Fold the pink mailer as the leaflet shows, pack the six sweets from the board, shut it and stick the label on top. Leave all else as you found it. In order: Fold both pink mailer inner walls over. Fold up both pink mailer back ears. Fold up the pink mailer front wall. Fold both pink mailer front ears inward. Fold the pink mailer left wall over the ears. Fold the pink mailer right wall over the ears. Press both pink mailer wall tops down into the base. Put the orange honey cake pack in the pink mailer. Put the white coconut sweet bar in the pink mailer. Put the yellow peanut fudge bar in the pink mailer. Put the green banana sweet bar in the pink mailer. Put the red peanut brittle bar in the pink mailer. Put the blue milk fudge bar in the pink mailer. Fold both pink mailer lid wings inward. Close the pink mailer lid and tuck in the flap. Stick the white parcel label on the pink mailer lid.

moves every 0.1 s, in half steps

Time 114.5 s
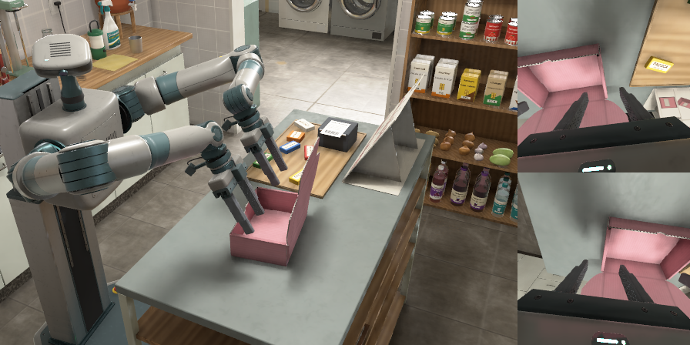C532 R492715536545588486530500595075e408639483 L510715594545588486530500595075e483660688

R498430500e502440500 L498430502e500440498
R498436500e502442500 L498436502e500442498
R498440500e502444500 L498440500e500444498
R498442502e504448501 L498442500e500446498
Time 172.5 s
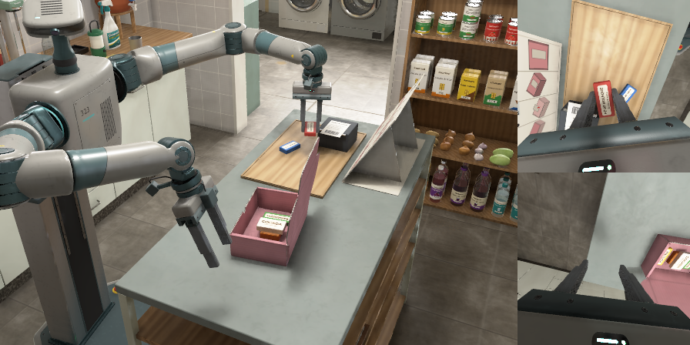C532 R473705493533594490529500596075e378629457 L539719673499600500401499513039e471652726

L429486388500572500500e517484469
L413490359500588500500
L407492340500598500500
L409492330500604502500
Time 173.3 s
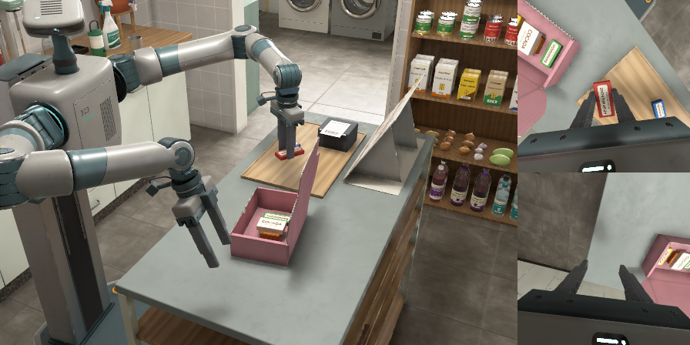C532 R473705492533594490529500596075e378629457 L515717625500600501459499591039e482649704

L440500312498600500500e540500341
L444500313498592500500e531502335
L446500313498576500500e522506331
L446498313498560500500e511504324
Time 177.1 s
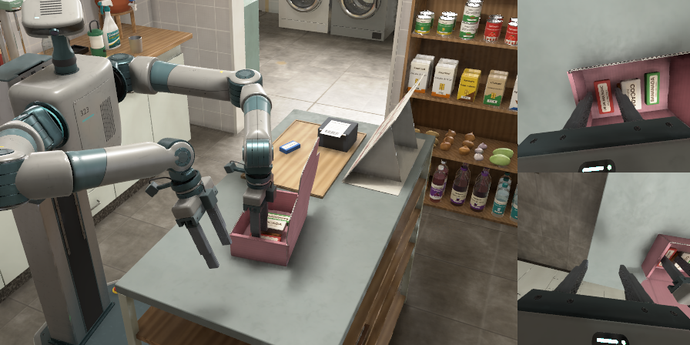C532 R473706492534594490529500596075e378629457 L495736550500600501530499595054e484660634

L503398523
L509402549
L514418581
L521440617500498500500e521460607
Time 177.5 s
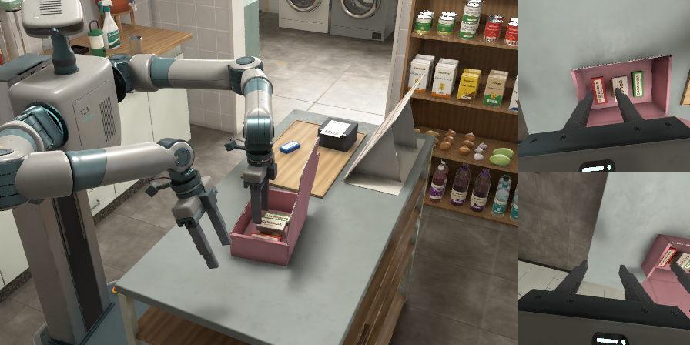C532 R472706492534594490529500596075e378629457 L496721556501600501530499595054e485652641

L528464650500494500500
L531480673500488502500
L534490686500480502500
L534494692502472502500
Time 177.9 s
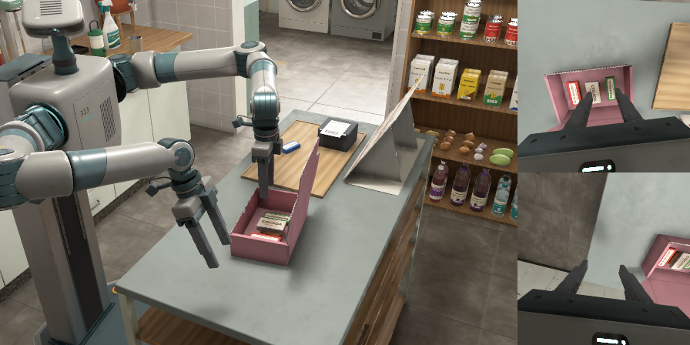C532 R473706492534594490529500596075e378629457 L501717580501600500525500597054e489648665

L534496694502464502500
L534498694502458500500e476500671
L532500692502454500500
L533502690502454500500
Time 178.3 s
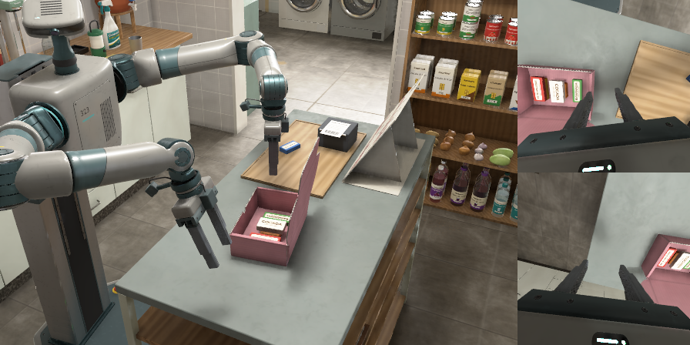C532 R473706492534594490529500596075e378629457 L506717610501600500504500600054e486648693

L533502690502454500500
L532502692500454500500
L532502694500452500500e433510641
L532500694500452500500e427510633
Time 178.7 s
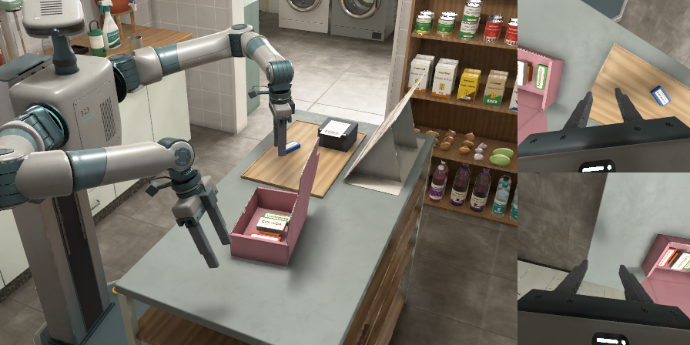C532 R473706492534594490529500596075e378629457 L512717640501600500479500598054e476650718

L534498694502452500500e426508619
L535500690502454500500e427512604
L532504684502456500500e430512591
L529512662502460500500
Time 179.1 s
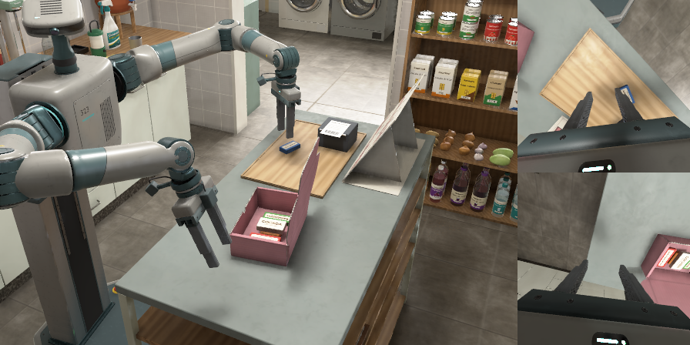C532 R473705493534594490529500596075e378629457 L518717669500600500455500589054e464652736

L525522635500468500500
L519528597500476500500
L511532558
L506528528
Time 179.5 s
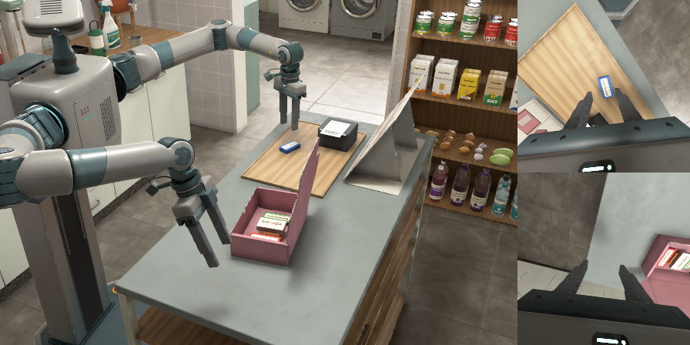C532 R473705493534594490529500596075e378629457 L521721688500600500442500581054e457655744

hold
L500506502502498498500
hold
hold
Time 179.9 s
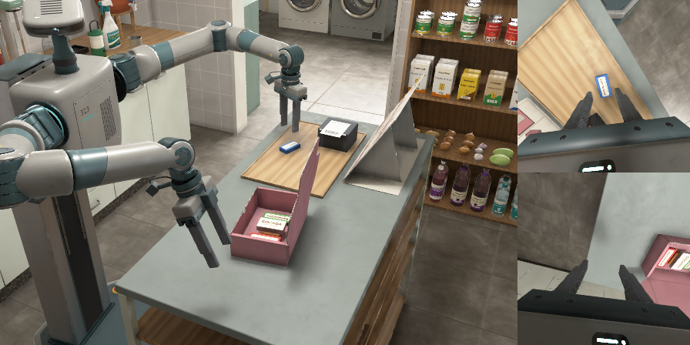C532 R473706493533594490529500596075e378629457 L522724689500600500441499581054e457655745

hold
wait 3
L497498497
hold
hold
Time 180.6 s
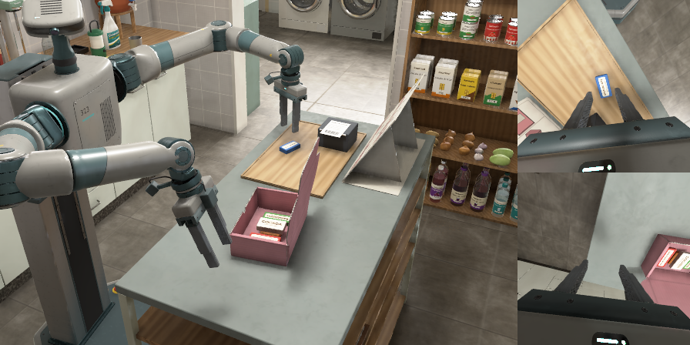C532 R473705493533594490529500596075e378629457 L522724689500600501441499581054e457655744

L498498498
hold
hold
L496510499500484500510
L496524501500470500500
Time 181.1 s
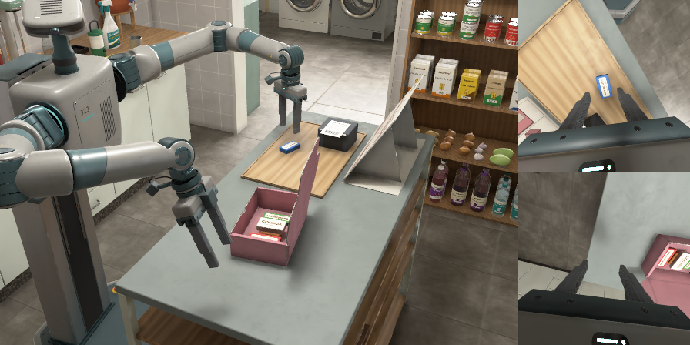C532 R473705493533594490529500596075e378629457 L522725688500600501438499579064e457655744

L496548501500470500500
L496568501
L496580501
L496580499
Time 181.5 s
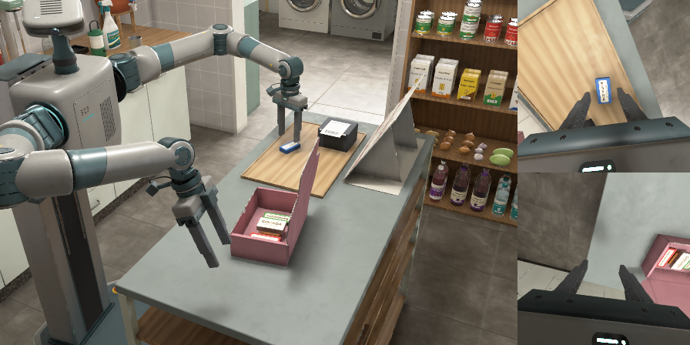C532 R473705493533594490529500596075e378629457 L521735688499600501430499571064e457659744

L498570500
L498554500
L498536500
L498520500
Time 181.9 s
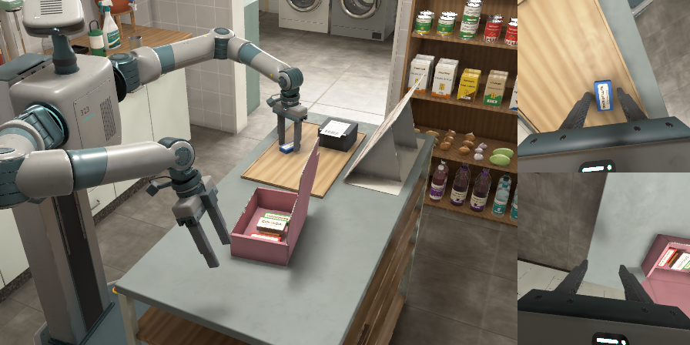C532 R473705493533594490529500596075e378629457 L521743688500600501430499571064e458662744

L498510500
hold
hold
hold
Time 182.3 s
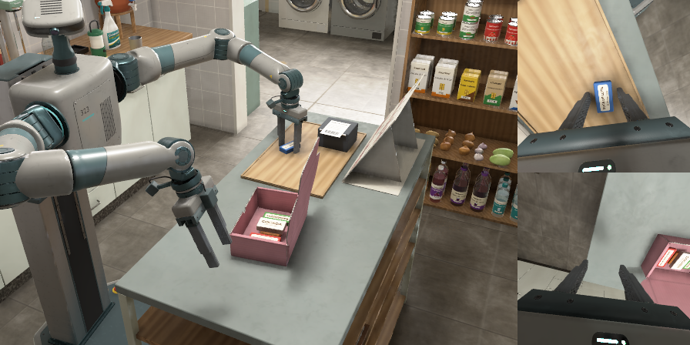C532 R473705493533594490529500596075e378629457 L521745688500600501430499571064e458663744

L498498500498500500468
hold
hold
L498498500500500500500
hold
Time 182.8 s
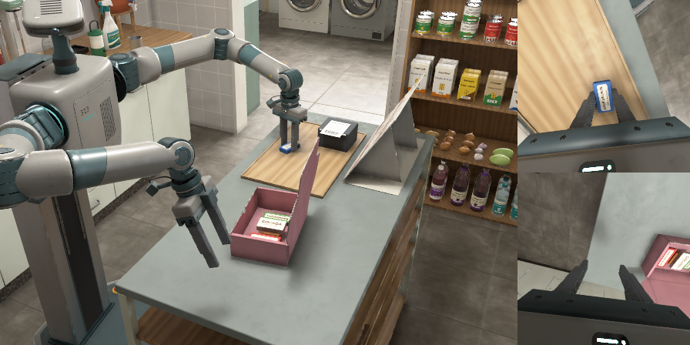C532 R473705493533594490529500596075e378629457 L522745688500600500430500571039e458663744

hold
L498496500500500500490
L496490499e505490497
L496478499
L498456500
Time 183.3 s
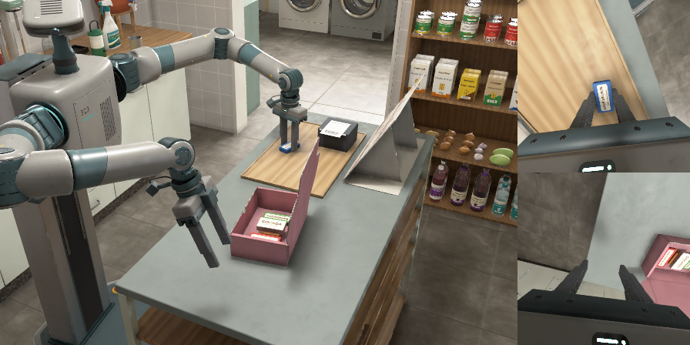C532 R473705493533594490529500596075e378629457 L521744688500600500430500571039e458662744

L498436500
L498410500
L498396502
L498394502
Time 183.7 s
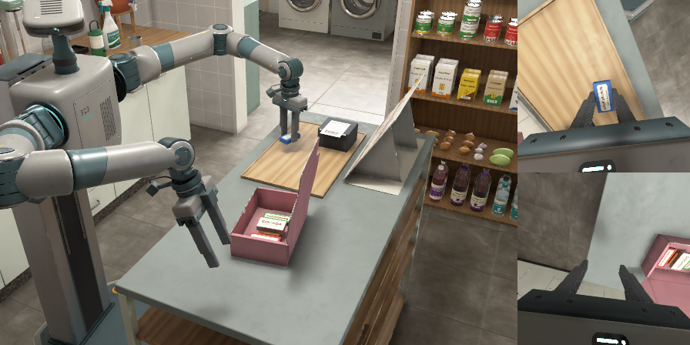C532 R473705493533594490529500596075e378629457 L522732688500600500430500571039e457658744

L498406502
L496436499
L498464500
hold
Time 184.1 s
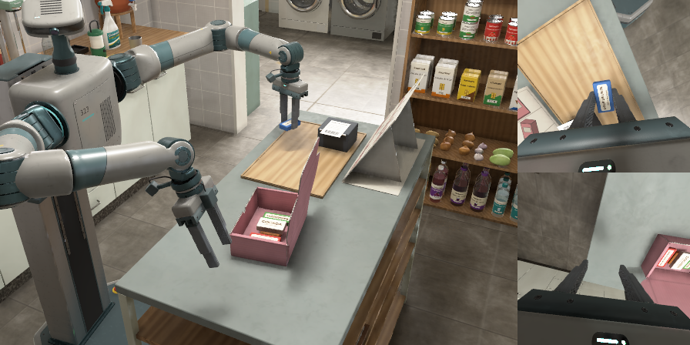C532 R473705493534594490529500596075e378629457 L521721688500600500430500571039e457655745

hold
hold
hold
L497490487500504500500
L496484470500512500500
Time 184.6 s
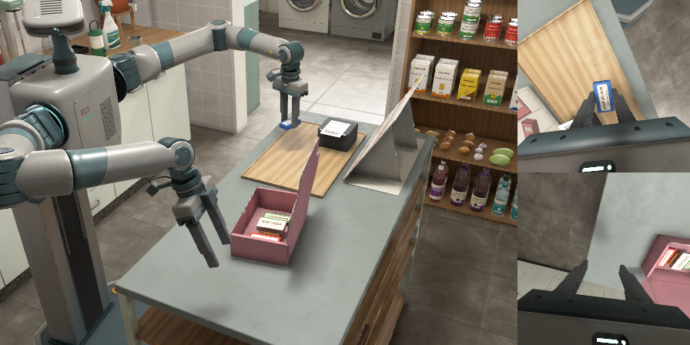C532 R473705493533594490529500596075e378629457 L521720688499600500431500572039e457655744

L492480437500526500500
L488480401500540500500e544482450
L480484360500556500500e561482428
L474488332500568500500e572482410
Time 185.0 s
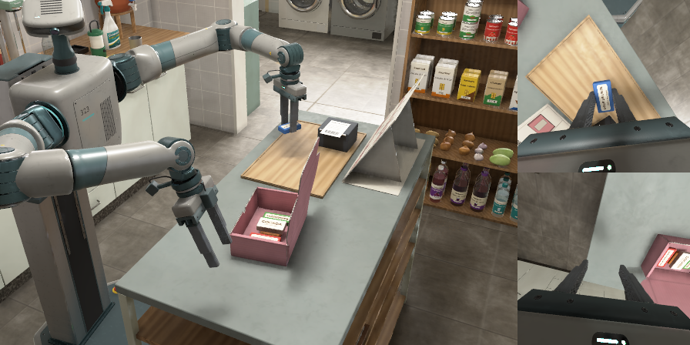C532 R473705493533594490529500596075e378629457 L520717672500600500448499585039e463653738

L471492313500576500500e580486389
L468494304500580500500e582488375
L469496300500580500500e581488358
L469496300498576500500e575490351
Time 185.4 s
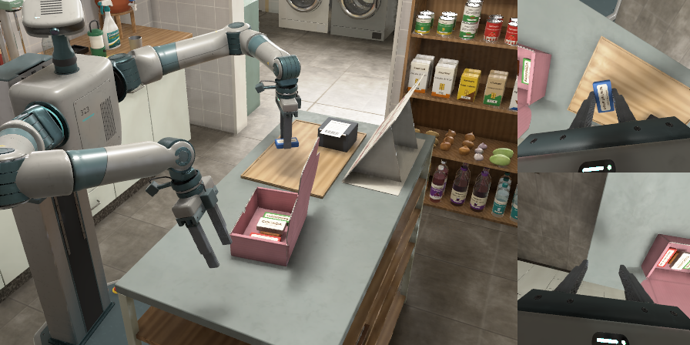C532 R473706492533594490529500596075e378629457 L516717642500600501488499599039e475650720

L467494300498570500500e569494339
L465494299498562500500e558492335
L466492297498552500500
L469496300498540500500
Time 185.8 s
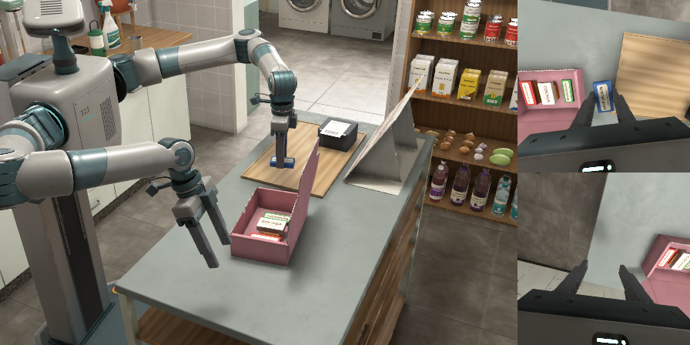C532 R473706492533594490529500596075e378629457 L511716610500600501522499598039e485648695

L474506316
L477522337498512498500
L481548375
L485572411498502498500
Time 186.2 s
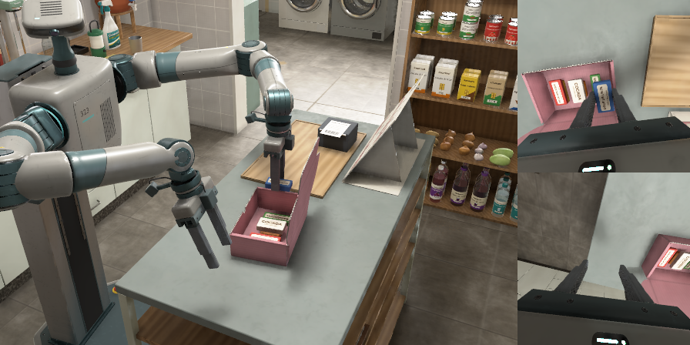C532 R473706492534594490529500596075e378629457 L508721585500600501529499596039e489650670

L493590451
L498598481
L501590496
L500574502
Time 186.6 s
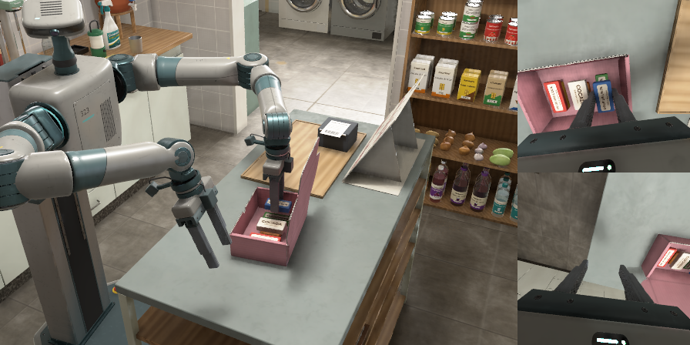C532 R473706492533594490529500596075e378629457 L508735580500600501530499596039e489658663

L498552500
L498532502
L498518502
hold
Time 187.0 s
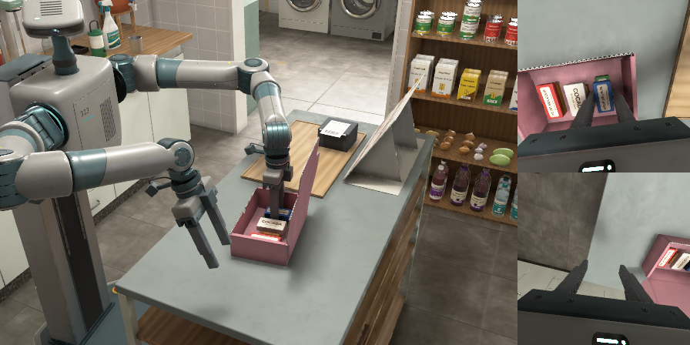C532 R473706492534594490529500596075e378629457 L507741580500600501530499596039e489663663

hold
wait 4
L499496504
L499496506
hold
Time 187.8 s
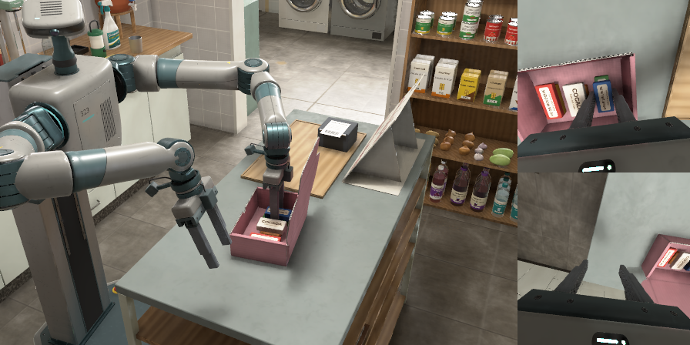C532 R473706492534594490529500596075e378629457 L508741580500600501529499596039e489663663

hold
L499498504
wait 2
R502494509502506502465 L500498502500500500515
R509490514503512503500
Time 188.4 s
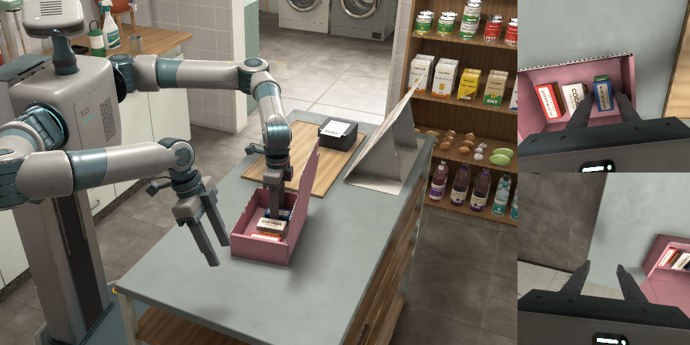C532 R473705492533594490530500595048e378629457 L508741581500600501529499596054e489663663

R517486524505522503500 L498486502
R525482532507532506500 L498472502e501482496
R535476545511544507500e548480523 L498446502e500466498
R543470555512554509500e590462557 L500424502
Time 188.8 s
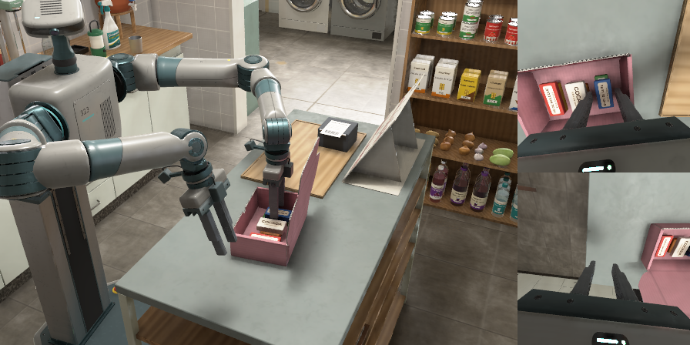C532 R477703497528595489546496589040e385626461 L508737580500600501529499596054e489660663

R552466569514566511500e604458573 L502400509500494500500
R560460577513572513500e615450590 L507380514500484500500
R565458584514578511500 L517372533502466498500
R565458584512580511500 L526368547504446499500
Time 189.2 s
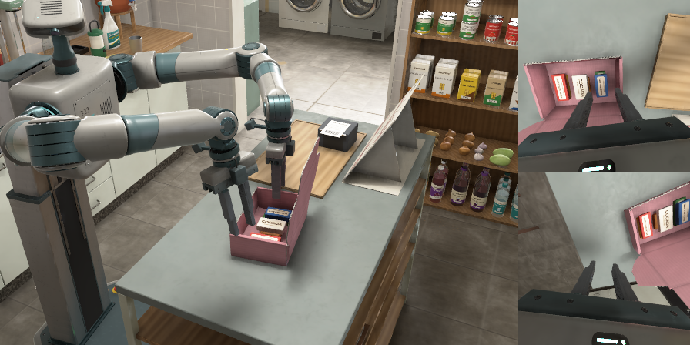C532 R487697509517598488577495564040e401619473 L509719583501600501519499598054e489650665

R565460576508580510500 L538370566509422498500
R567462566506580512500 L550370577511402496500
R570466555504582511500 L558382579512390494500
R574468543502582511500 L564394570512384492500
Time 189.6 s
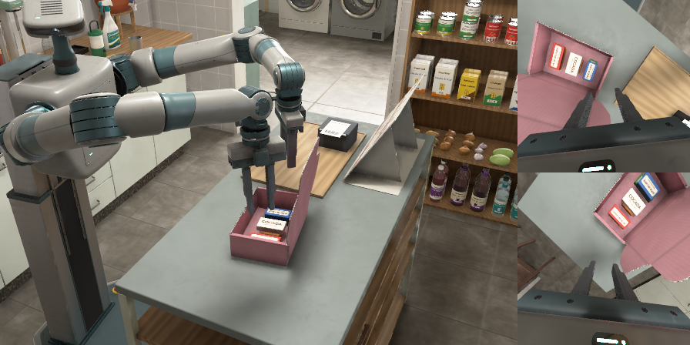C532 R496692518506599486595498530040e417615489 L516701593501600506476494597054e487639669

R575472531500576508500 L571414547512382491500
R572478518498570508500e586522610 L575430521512382491500
R564480508499560506500e576528599 L575452494513390489500
R553484500497550505500e567532593 L568470479513404489500
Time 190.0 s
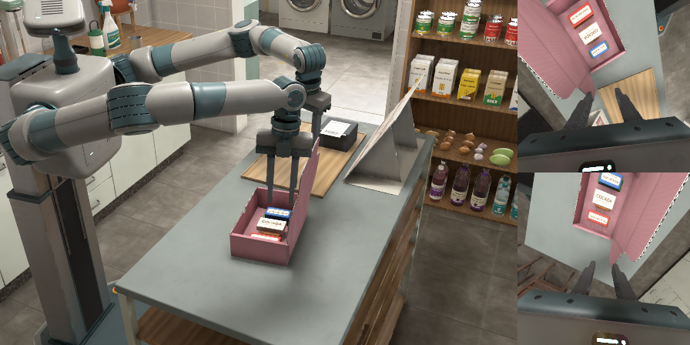C532 R509688522494599486599504486040e430618505 L530689598498599513419491557054e485632663

R542488497497538503500 L553484473510426490500
R528492496498528502500 L540490478508446492500
R515494497 L523494487504468493500
hold
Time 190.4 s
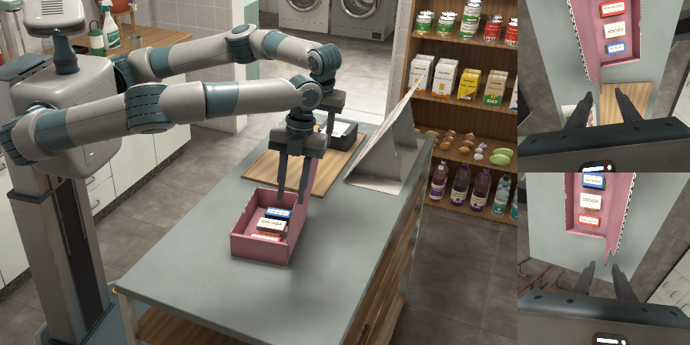C532 R514687521490599487596506471040e436621514 L536687594497599517405492531054e484631650

hold
R498498502
hold
hold
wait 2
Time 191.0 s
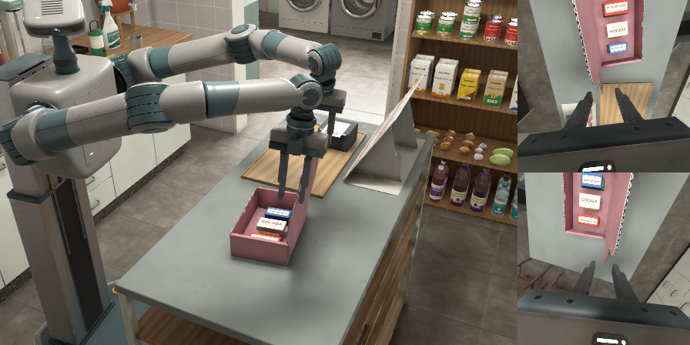C532 R514687522490599487596505471040e437621515 L537687594498599517405493529054e483631649

L494498501
R494498501 L494500499
hold
hold
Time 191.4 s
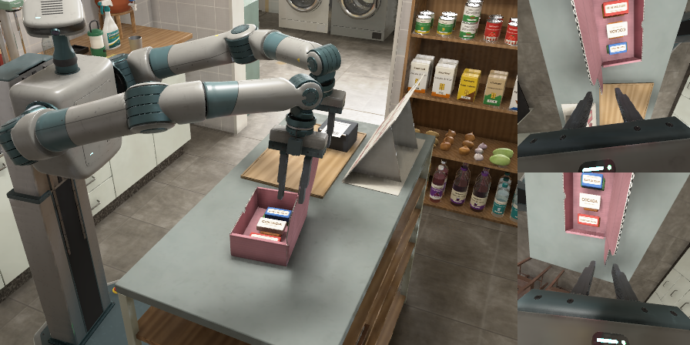C532 R514687522490599486596505471040e436621515 L536688594498599517405493530054e483631649

R496498501
hold
hold
R503518503501500504500 L502516502502500502486
R507540504501500506500 L507536504503500505500
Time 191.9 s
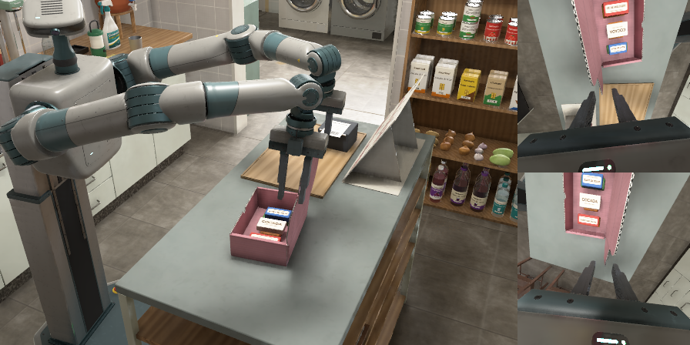C532 R514688522490599487596506471040e437622515 L536689594498599517405493530040e483632649

R507562506 L505558503
R503568507501500504500 L502566502501500504500
R497560505 L496558501
R491544504 L493544503
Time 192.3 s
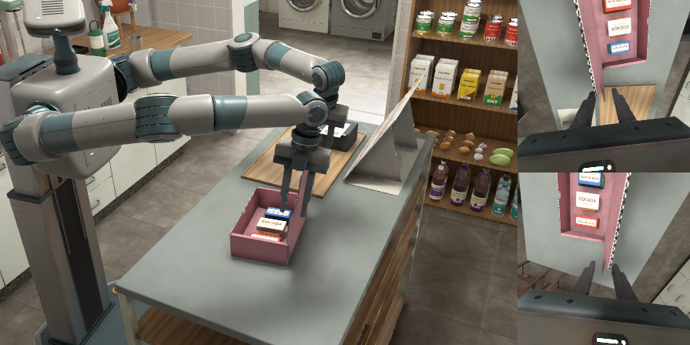C532 R516698522487598487595509471040e440628516 L538699594495598518405490530040e485637648

R491526502 L493524503
hold
L496504501
hold
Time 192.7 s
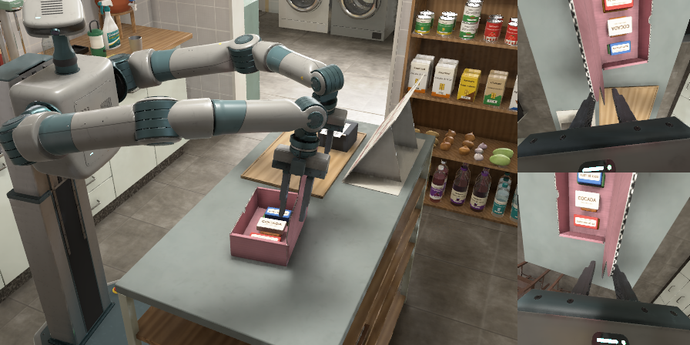C532 R515701523487598487595509471040e440629515 L537701594495598518405490530040e485639648

hold
hold
R496498499500500500460 L496498501500500500460
hold
hold
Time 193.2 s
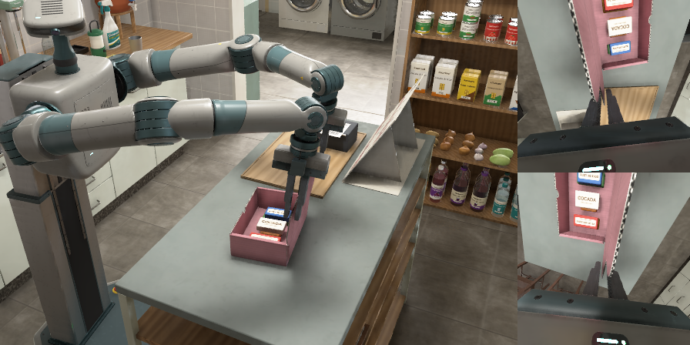C532 R515701522487598487595509471002e440630515 L537701594495598518405490529002e485639649

hold
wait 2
R496498501498504498500 L496498501500496498500
R489498504497518495500 L489498502499484496500
R480496508495534493500 L479496503500466492500
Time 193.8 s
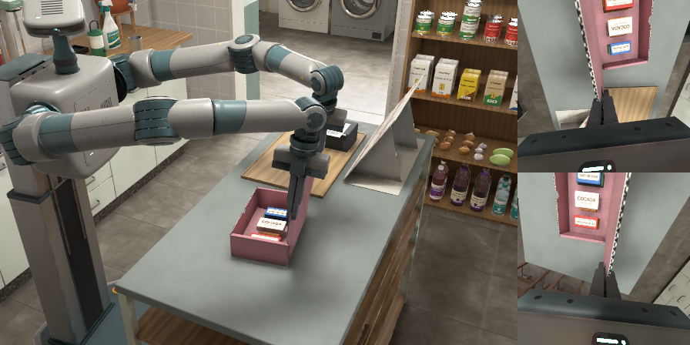C532 R515701523487598487595509469002e440629515 L537701594495598518404490527002e485639649

R468496513492556488500 L466496507499444487500e503486533
R457498519493572486500 L456496506498428483500
R451498528494588482500e466454468 L445500506494412480500
R447500533496600481500e460450468 L438502502492400480500
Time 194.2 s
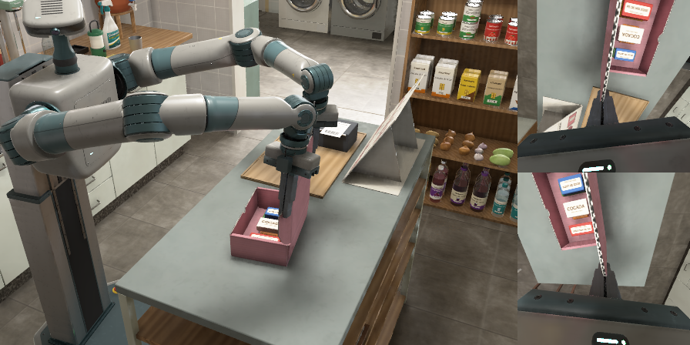C532 R510701525490599487579500439002e435623509 L531701595498599516400499494002e486636657

R446502541499608477500e461446473 L435504498488390481500
R449506546501614476500e461452473 L434506493484384482500
R454508549506614475500e463470465 L435510487479386483500
R462508549508612473500e465476465 L440512484477388483500
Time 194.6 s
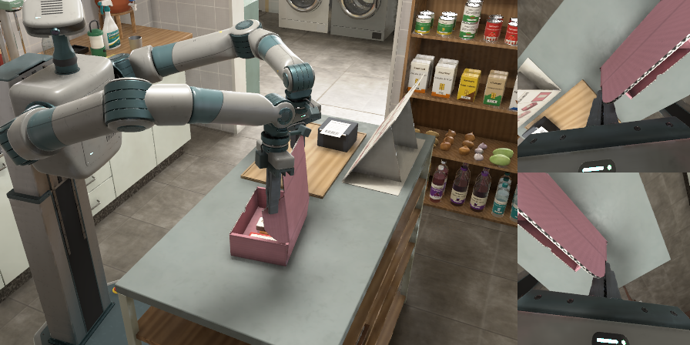C532 R502702531497599490531492405002e427614504 L522702595502600509421507439002e486633667

R469508544512604474500e470482471 L447512482477396485500
R477508540514594476500e474494470 L457510480476406488500
R484508533513580478500e481498475 L468508480477420491500
R488508528511564480500e484500478 L475508484478436489500
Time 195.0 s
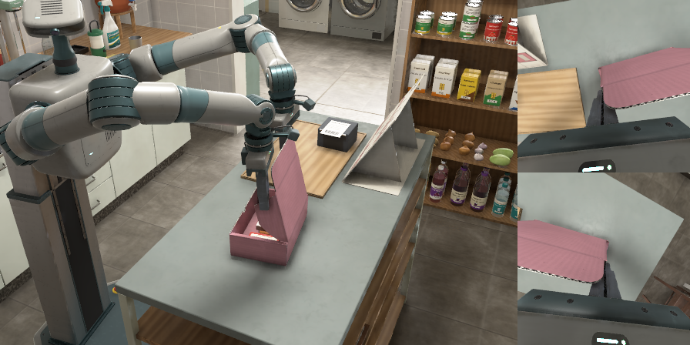C532 R499703536506600495483496402002e422611499 L515704592507600500459503409002e485631674

R483514521504542472500e477492476 L473514492480458479500
R472520516496524464500e470492469 L469520501483476467500
R462530514490510455500e468502460 L461528508483490457500
R456538513486502452500e478522454 L459534511484498451500
